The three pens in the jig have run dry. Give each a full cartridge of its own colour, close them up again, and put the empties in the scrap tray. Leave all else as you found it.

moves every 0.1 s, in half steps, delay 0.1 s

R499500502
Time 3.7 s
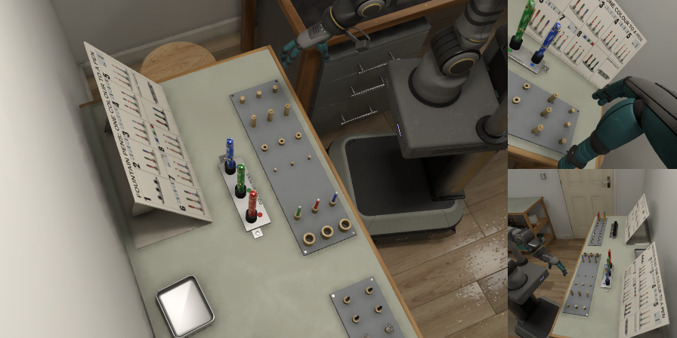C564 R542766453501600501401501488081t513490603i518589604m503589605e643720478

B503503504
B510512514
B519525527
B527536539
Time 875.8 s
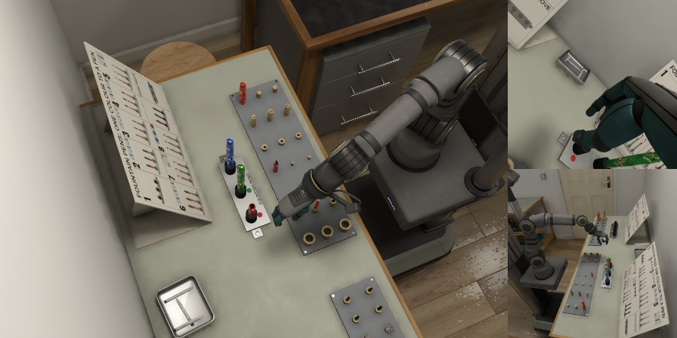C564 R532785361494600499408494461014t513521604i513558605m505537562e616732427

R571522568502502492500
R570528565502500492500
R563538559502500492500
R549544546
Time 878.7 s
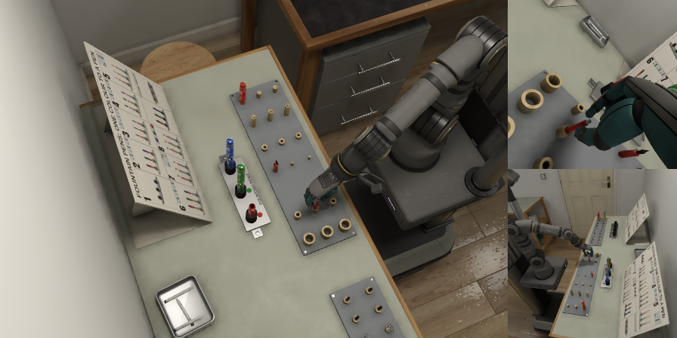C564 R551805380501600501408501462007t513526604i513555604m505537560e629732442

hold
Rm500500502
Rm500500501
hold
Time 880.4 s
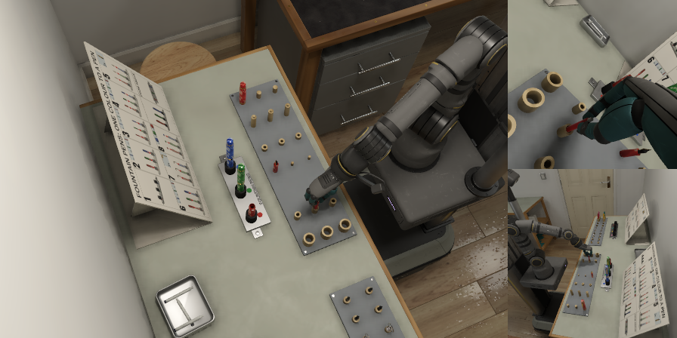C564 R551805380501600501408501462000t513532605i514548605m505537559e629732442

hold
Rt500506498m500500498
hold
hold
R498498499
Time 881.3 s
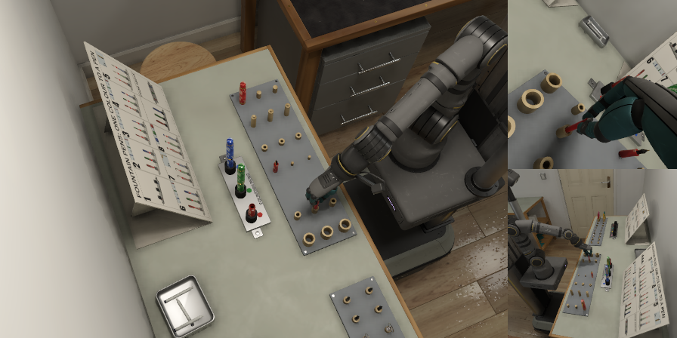C564 R551804380501600501408501462000t513532605i514547606m506537556e629732442

R499466502
R499462502
R498460501
R484454499
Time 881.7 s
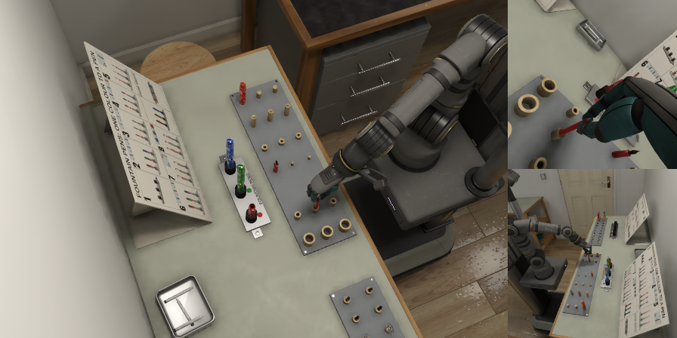C564 R551799380501600501408501462000t513532605i514547606m506537556e630732443

R468448494
R450446491
R441448488
R435452488
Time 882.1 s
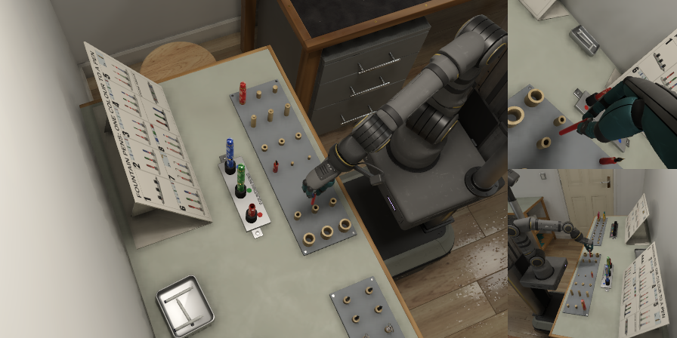C564 R546791379501600501408501462000t513532605i514547606m506537556e628732442

R431456487
R425464492
R420472494
R418482494
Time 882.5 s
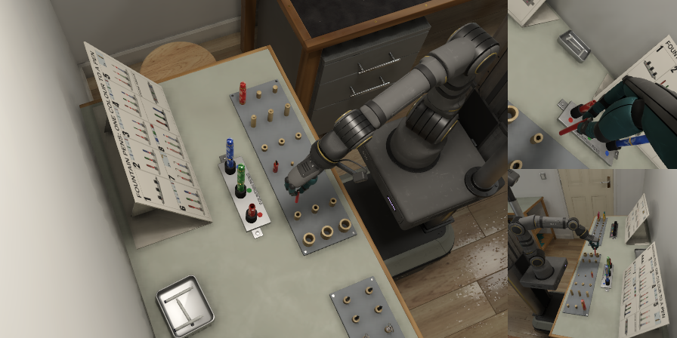C564 R535784377501600501408501462000t513532605i514547606m506537556e622731436

R414490493
R415496491
R415500491
R426504490
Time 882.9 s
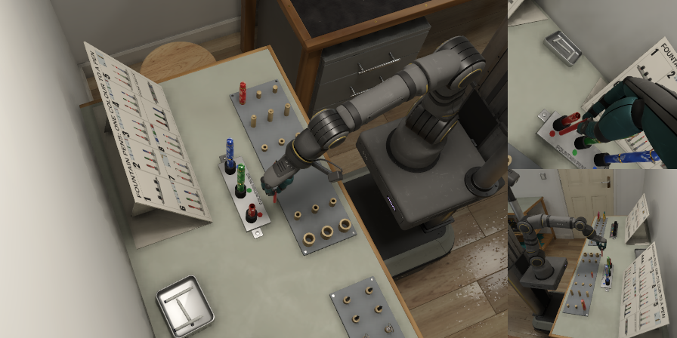C564 R522782376501600501408502462000t513532605i514547606m506537556e614732428

R436506491
R452506492
R466504494
R480502496
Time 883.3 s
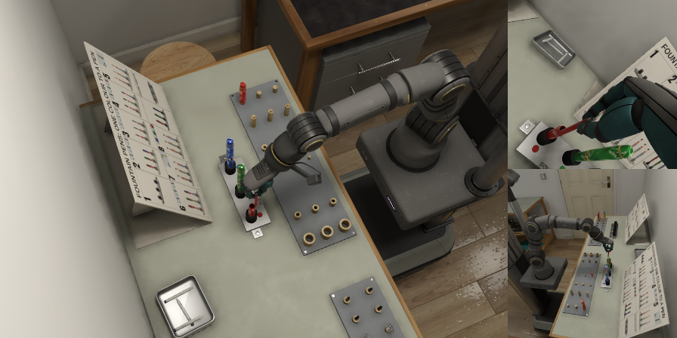C564 R513783374501600501408501462000t513532605i514547606m506537556e606734421

hold
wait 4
R499500502
R499502502
R499506502
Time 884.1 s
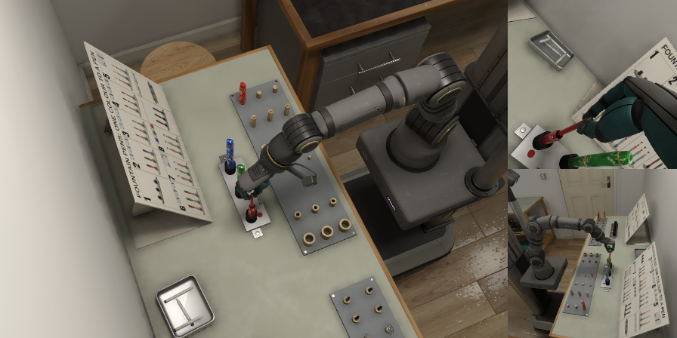C564 R511783374501600501408501462000t513532605i514547606m506537556e604735420

R499510502
R500512500t502507498
R500514500
R502516501
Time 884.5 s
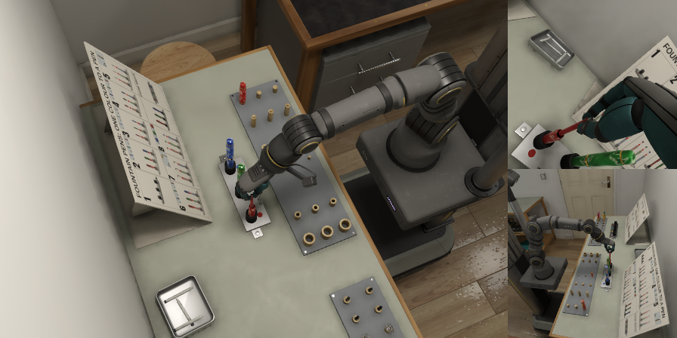C564 R511785374501600501408501462000t513532605i514547606m506537556e604735420

R501516502
R499516502
R499516502
R499516502
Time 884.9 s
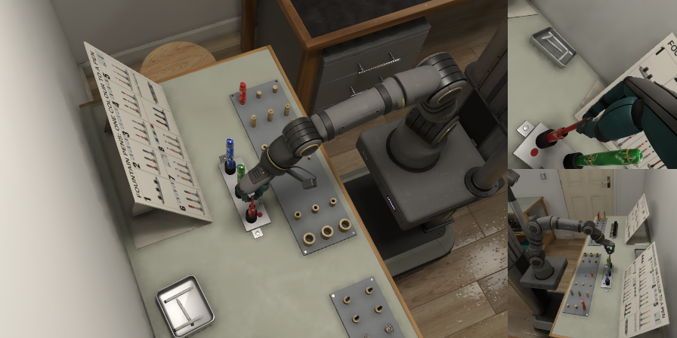C564 R511787374501600501408501462000t514532605i514547606m506537556e605735420

R498516501
R498514501
R499514502
R499514502t500507498
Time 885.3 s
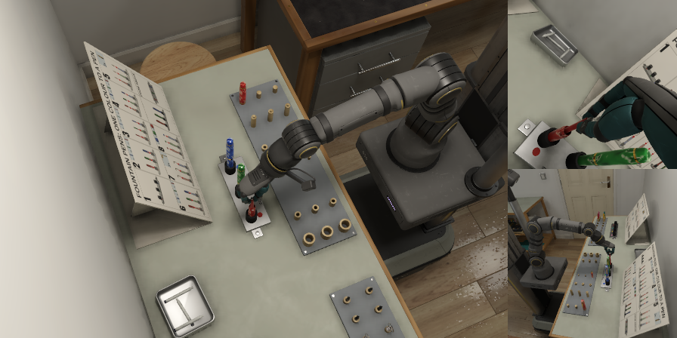C564 R511790374501600501408501462000t514532605i514547606m506537556e604735420

R501514502
R499516502
R502516501
R500516500
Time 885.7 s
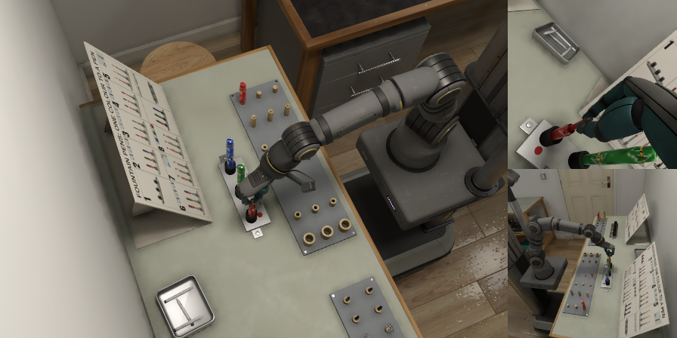C564 R511792374501600501408501462000t514532605i514547606m506537556e604735420

R500516500
R498514501
R498514501
R498516499
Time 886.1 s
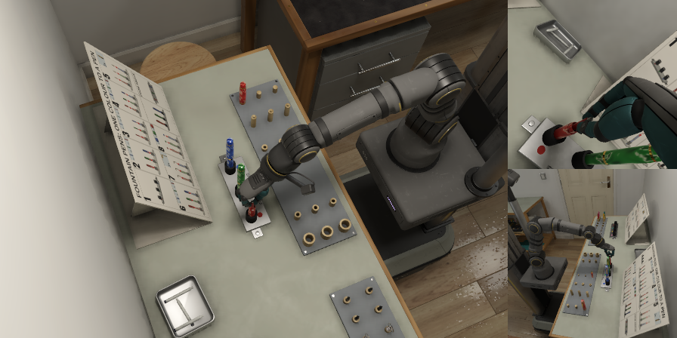C564 R512795374501600501408501462000t514532605i514547606m506537556e604735420

R500516500
R500516500
R500512500
hold
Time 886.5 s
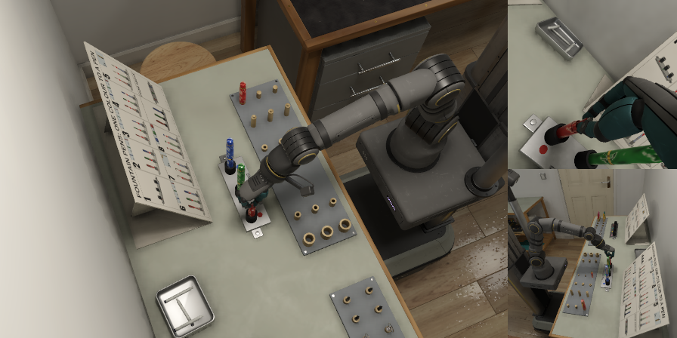C564 R511797374501600501408501462000t513532605i514547606m506537556e604735419

hold
hold
Rt500503499i500496499
Rt501500500i500499500
Rt500499500i500501500
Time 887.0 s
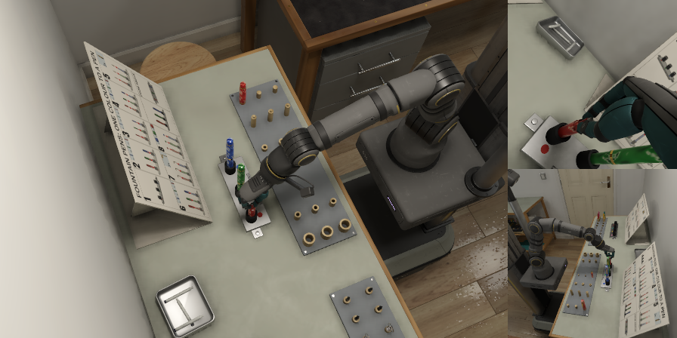C564 R512798374501600501408501462000t513532605i514548606m506537556e604736419

Rt500498500i500502500
Rt500498500i500502500
Rt500497500i500503500
Rt500491500i500508500m500500502
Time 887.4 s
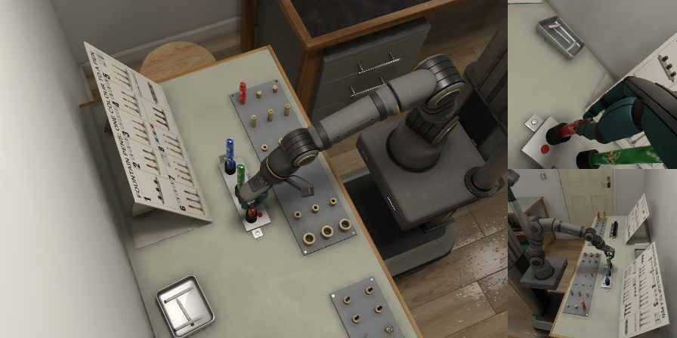C564 R512798374501600501408501462001t513530605i513549606m506537556e604736419

Rt500488499i499508499m500499503
Rt500492499m500499503
Rt500497500m500499503
Ri500501500m500500502
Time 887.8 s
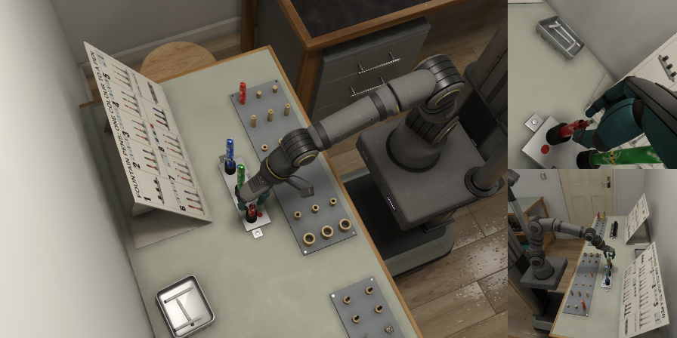C564 R512798374501600501408501462014t513520604i513557605m506536559e604736419

Rt500501500m500500502
Rm500501501
Rm500501501
R499496502
R499492502m500501501
R499484502
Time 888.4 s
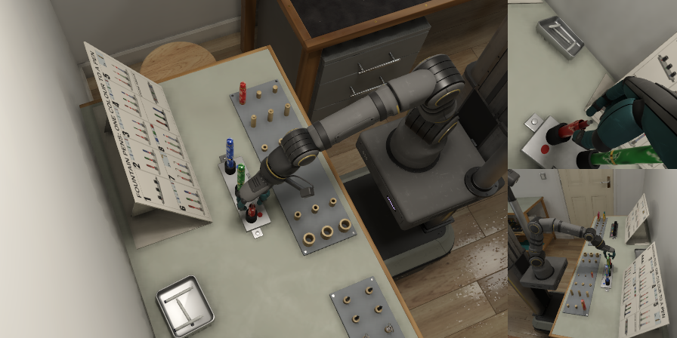C564 R512798374501600501408501462014t513520604i513558605m506536562e604736419

R499476502
R499468502
R498464501
R498468501
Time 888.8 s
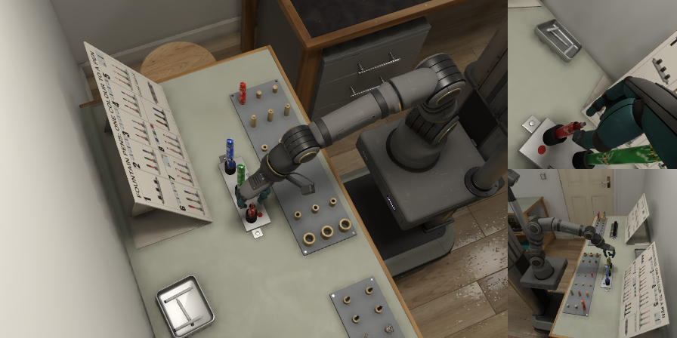C564 R512794374501600501408501462014t513521604i513558605m506537562e604735420

R498478501
hold
hold
hold
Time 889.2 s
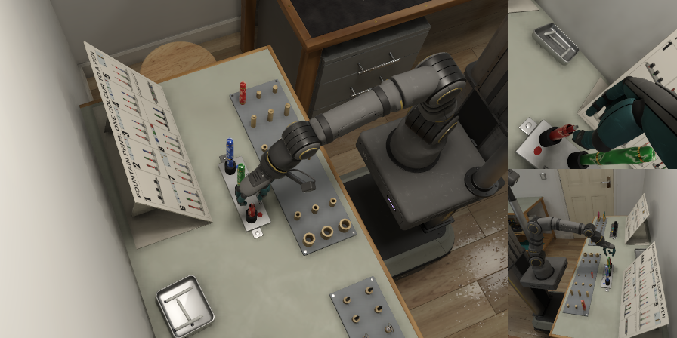C564 R511791374501600501408501462014t513521604i513558605m506537562e604735420

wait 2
Rt500497501i500505501m499500504
Rt499488502i500515502m499502517
Rt500477501i502522501m498519535
Rt500474498i502524498m498546537
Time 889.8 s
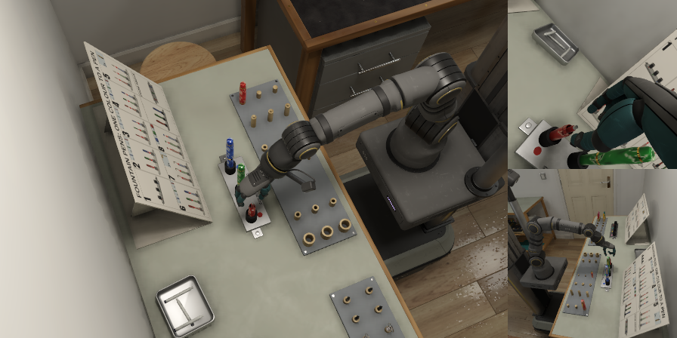C564 R511791374501600501408501462027t512513606i513569607m505537574e604735420

Rt500481497i505516497m499545524
Rm500534507
Rm500516500
Rm500507499
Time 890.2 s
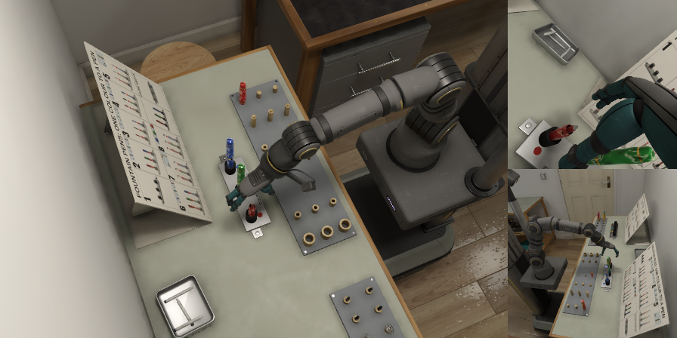C564 R511791374501600501408501462081t512491604i518588604m503585606e604735420

hold
R501498502t500502501i500494501m500498500
R510498507t500507501i500488501m500492500
R522498517t500511501i500486501m500488500
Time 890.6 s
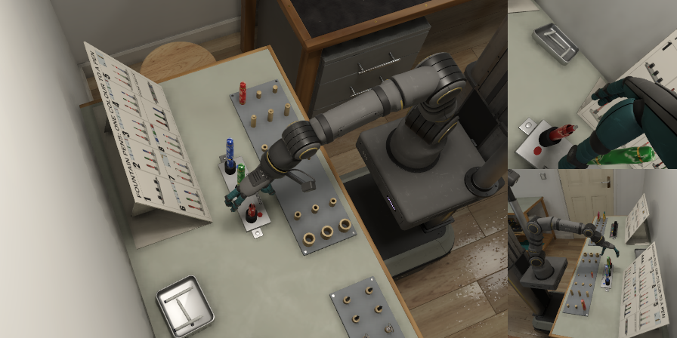C564 R512791374501600501408501462081t512491604i518585605m503588605e604735420

R537498528t500511501i500488500m500488500
R550498540t501509500i500489500m500488500
R556502549t500505499i500489500m500488500
R556506557t500503498i500489500m500488500
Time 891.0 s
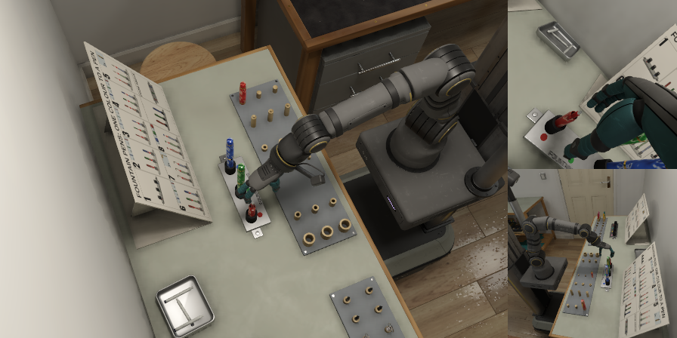C564 R517790379500600501408501462054t513504606i518569605m503573605e609733424

R543512563t500508499i500495500m500489500
R531518570t500511500i500496500m500495500
R519524575t500512500m500496500
R515528576t500502500i500496500
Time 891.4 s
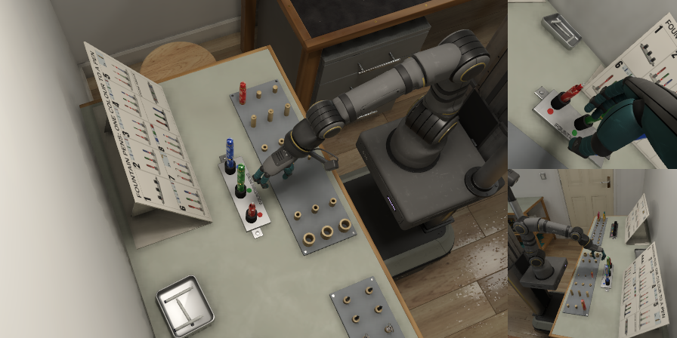C564 R524792388500600501408500462035t513513605i518560606m503561605e617731432

R511528579t500501500i500499500
R512530577
R510536570t500505499i500498499m500499499
R508546557t500503500i500501500m501500500
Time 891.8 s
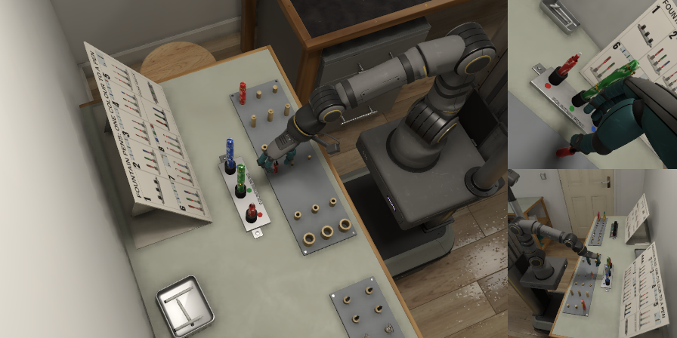C564 R526797401500600501408501462031t513515605i518559606m503559605e621731436

R503560537t500503500m500501500
R499568518
R498566506
R498556499
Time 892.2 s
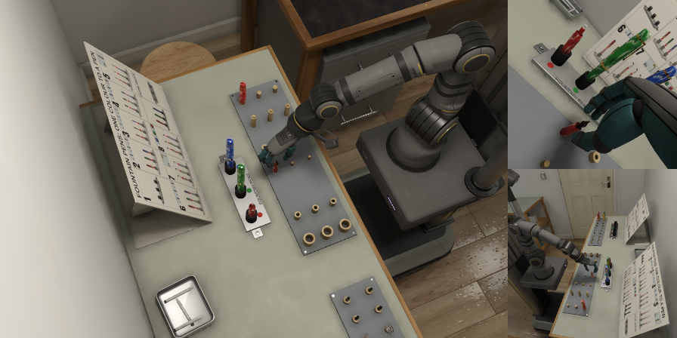C564 R527806406501600501408501462028t513519604i518559606m503560605e621731437

R498542499
R498532499
R500520500
hold
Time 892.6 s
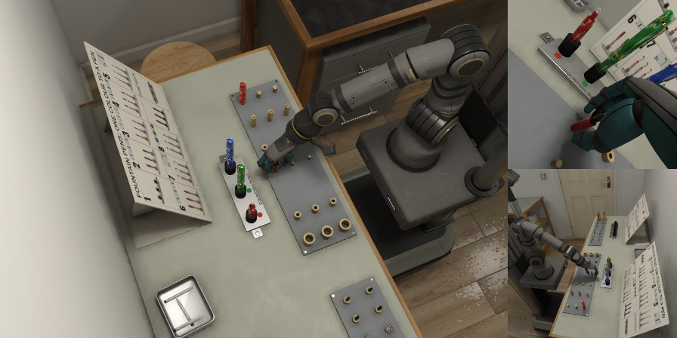C564 R527813406501600501408501462028t513519604i518559606m503560605e618731435

hold
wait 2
Rt500505500i500494500m500495500
R498500501
Ri500494500m500495500
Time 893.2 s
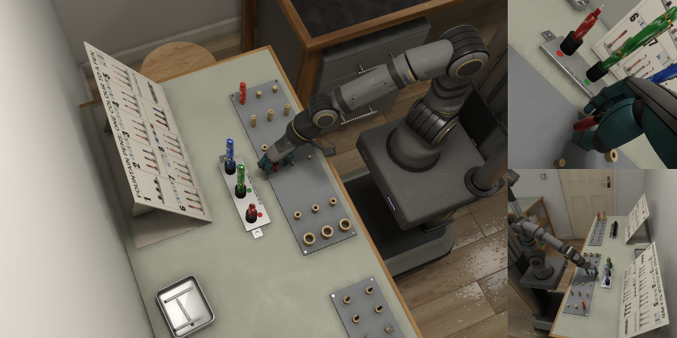C564 R527814406501600501408501462026t513520604i518558606m503559605e618731435

Rt500504500i500494500m500495500
Rt500504500i500494500m500495500
Rt500504500i500493500m500495500
Rt500504500i500493499m500495500
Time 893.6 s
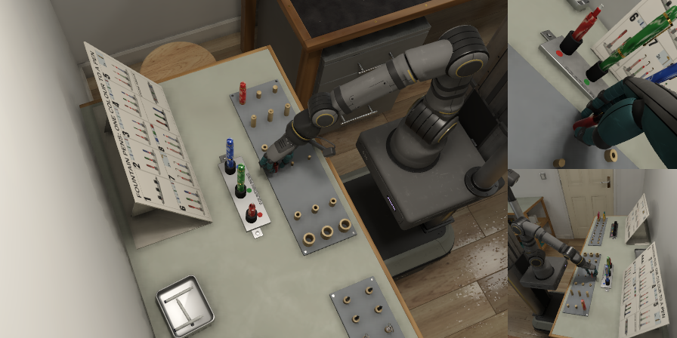C564 R527814406501600501408501462013t513526604i518550606m503552605e617731435

Rt500504500i500498499m500495500
Rt500504500m500495500
Rt500502499i499496499m500499499
Rt500506498i499492498m500499499
